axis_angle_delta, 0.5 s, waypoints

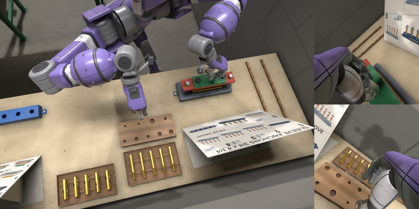R 452 -243 204, 0 0 -100, 94 -35 0, 46, tips 15 17 124, 24 77 125, 6 78 125, -10 41 66. L 494 115 160, 0 0 -100, -55 -83 0, 18, tips 16 -29 124, 24 -62 125, 6 -63 124, -10 -42 57. Base. Camera 657 -340 920, -23 21 -95, 56 82 4

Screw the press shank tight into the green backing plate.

right position: -0.1 0.1 0.1; rotation: -0.77 -0.62 -0.15 0.1; thumb: 0.0 0.0 0.0; index: 0.0 0.0 0.0; middle: 0.0 0.0 0.0; ring: 0.0 0.0 -0.1
left position: 0.1 0.0 0.0; rotation: 0.00 0.00 -1.00 39.4; gripper: 0.3; thumb: -0.1 -1.2 -0.3; index: -0.1 0.5 -0.1; middle: 0.0 0.1 -0.1; ring: 0.0 -0.1 -0.1
base: 0.0 0.0 0.0
